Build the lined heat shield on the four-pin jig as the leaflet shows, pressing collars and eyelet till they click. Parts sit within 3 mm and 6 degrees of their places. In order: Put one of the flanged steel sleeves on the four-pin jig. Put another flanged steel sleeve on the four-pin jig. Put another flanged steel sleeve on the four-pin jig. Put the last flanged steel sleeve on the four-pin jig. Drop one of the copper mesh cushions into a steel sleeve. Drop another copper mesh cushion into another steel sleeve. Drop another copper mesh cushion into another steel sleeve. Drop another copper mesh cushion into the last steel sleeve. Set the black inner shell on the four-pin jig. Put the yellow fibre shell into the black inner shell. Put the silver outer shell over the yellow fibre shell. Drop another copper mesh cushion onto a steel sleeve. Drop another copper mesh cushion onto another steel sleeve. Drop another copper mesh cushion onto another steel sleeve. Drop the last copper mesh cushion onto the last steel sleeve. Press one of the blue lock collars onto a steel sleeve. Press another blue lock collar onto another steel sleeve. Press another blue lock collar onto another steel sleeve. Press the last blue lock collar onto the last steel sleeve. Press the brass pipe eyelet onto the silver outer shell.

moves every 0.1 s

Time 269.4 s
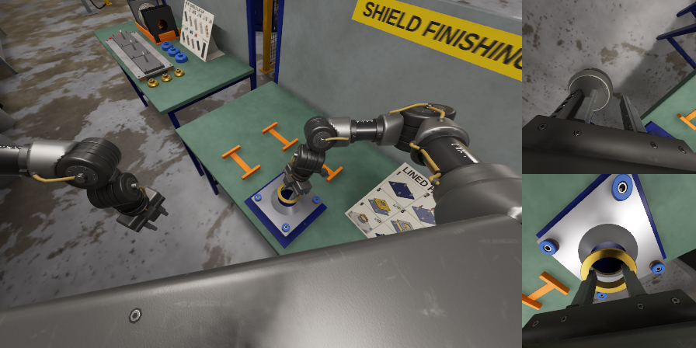C558 R524663329484599494533500406044e593579331 L415647298500600500543500590042e361551290 E490558

R500513498
R500516498
R501514499
R501512500
R500509500
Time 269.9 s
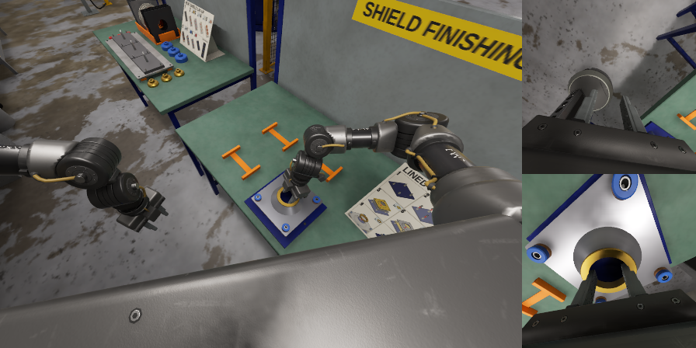C558 R524671329484599494533500406044e593583329 L415647298500600500543500590042e361551290 E490558

R500508500
R500508499
R500507500
R500506500
hold
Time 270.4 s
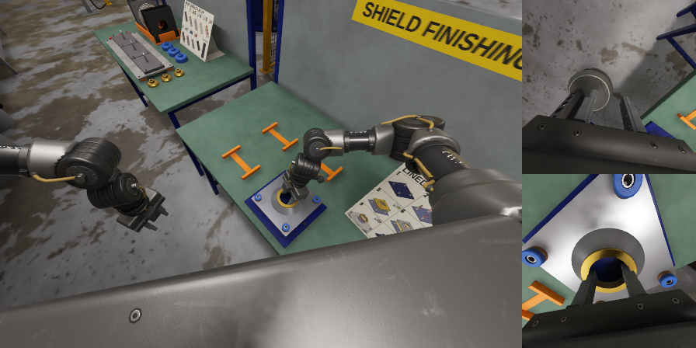C558 R524674329484599494533500406044e592585329 L415647298500600500543500590042e361551291 E490558

hold
R500502499
R500499499
R500496499
R500494499
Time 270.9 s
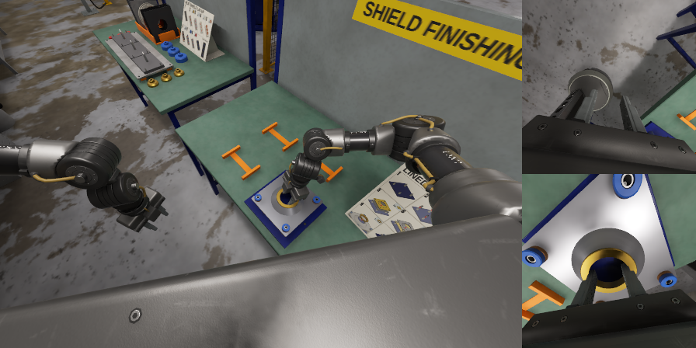C558 R524673328484599494533500406044e592585328 L415647298500600500543500590042e361551290 E490558

hold
hold
R500496500
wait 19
R500498499
R500500499500500500490
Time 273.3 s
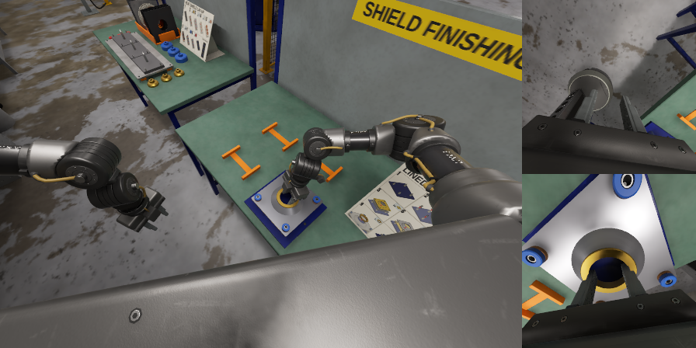C558 R524673328484599494533500406044e592585328 L415647298500600500543500590042e361551290 E490558

R500500500500500500490
R500499500500500500490
R501500499500500500496
hold
hold
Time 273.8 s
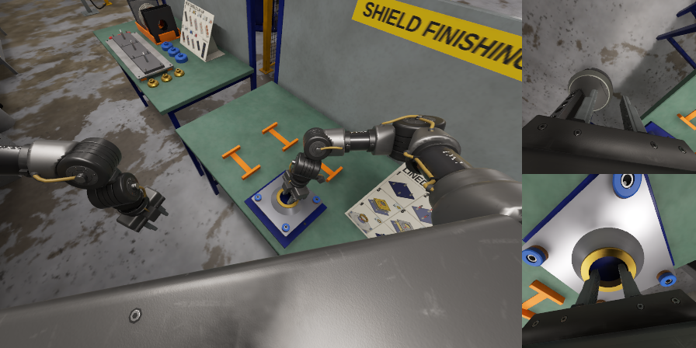C558 R524673329484599494533500406034e593585329 L415647298500600500543500590042e361551290 E490558

R501500500500500500506
hold
hold
hold
R500498500 L500500500500500500540
R500495500 L500500500500500500540
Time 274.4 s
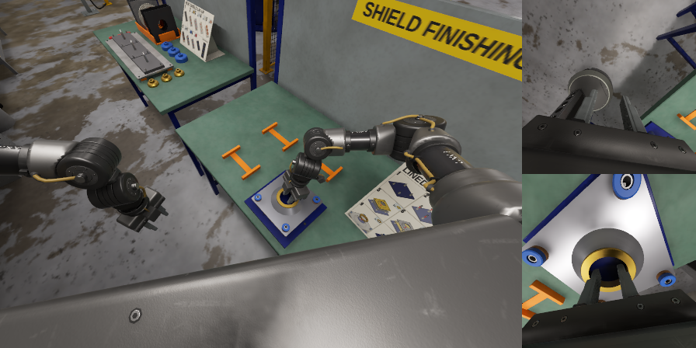C558 R524673329484599494533500406030e593585329 L415647298500600500543500590047e361551290 E490558

R500488500 L500500500500500500540
R500481499500500500540 L500500500500500500540
R504470497500500500540 L500499500500500500540
R510463494500500499540e508468509 L500499499500500500527
R522464489501500496540e512460509
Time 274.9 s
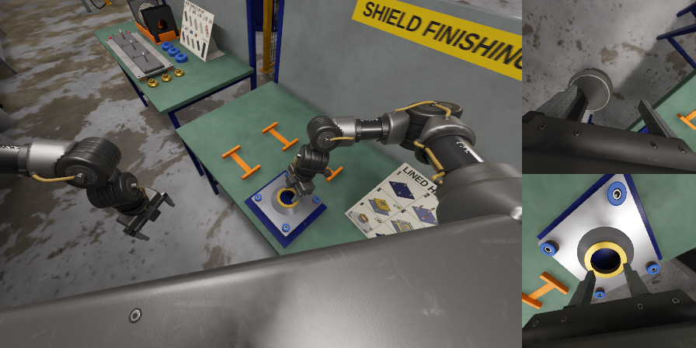C558 R527659327485599495533501406057e595577331 L415647298500600500543500590110e361551290 E490558

R533470484502500494540e514458506
R539475480502500494540e516461501 L500500500
R541476479501500493539e516459501
R540477479501500493500e515460500
R537479481501500494500e513468496
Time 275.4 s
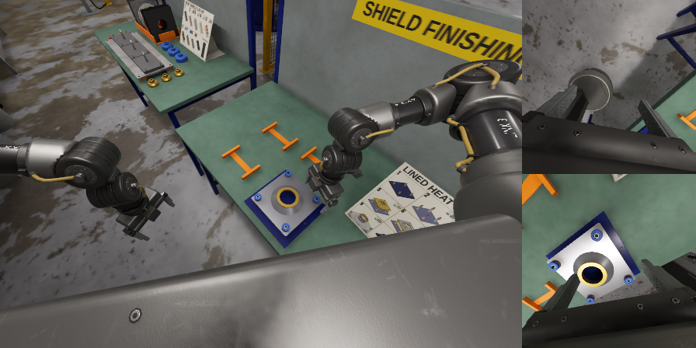C558 R546646317495600499533501406110e603556332 L415647298500600500543500590110e361551290 E490558

R530483484501500495500e510474496
R520489489501500496500e503479500
R510494495e499486502
hold
R501500500
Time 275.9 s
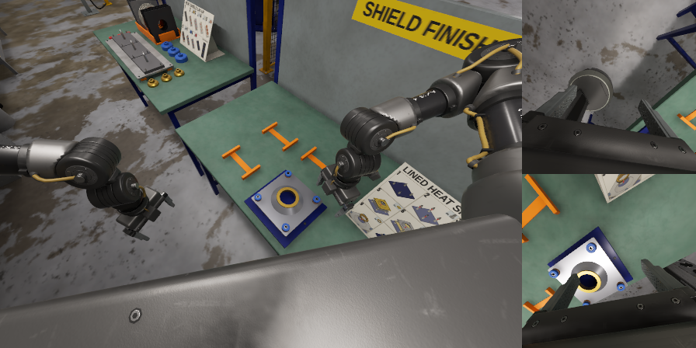C558 R553642313500600500533500406110e605548331 L415647298500600500543500590110e361551290 E490558

hold
hold
R500500499
hold
L500500499
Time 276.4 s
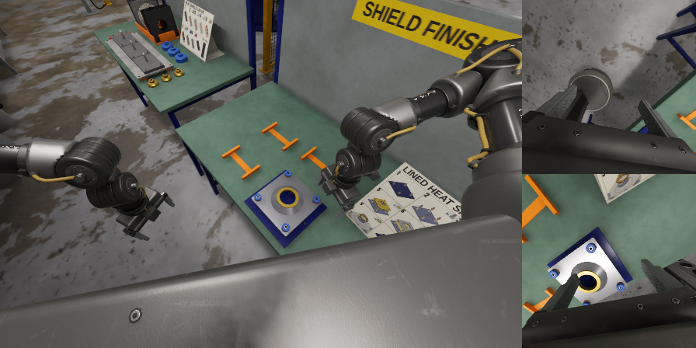C558 R553642313500600500533500406110e605548331 L415647298500600500543500590110e361551290 E490558

hold
hold
hold
hold
hold
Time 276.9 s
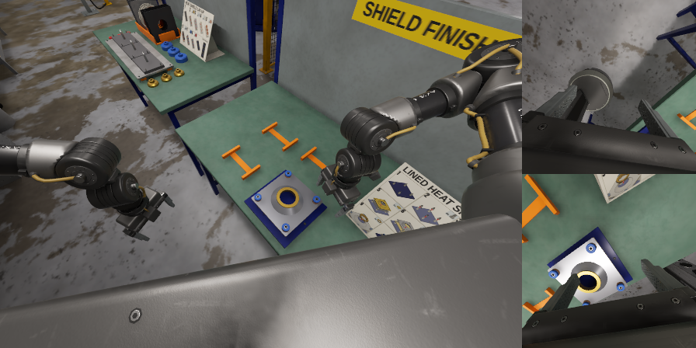C558 R553642313500600500533500406110e605548331 L415647298500600500543500590110e361551290 E490558

hold
hold
hold
hold
hold
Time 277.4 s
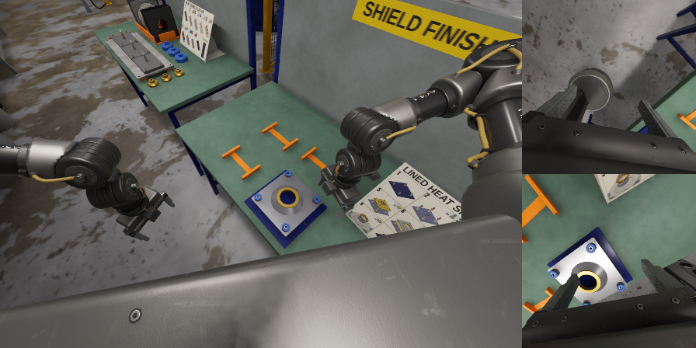C558 R553642313500600500533500406110e605548331 L415647298500600500543500590110e361551290 E490558

done
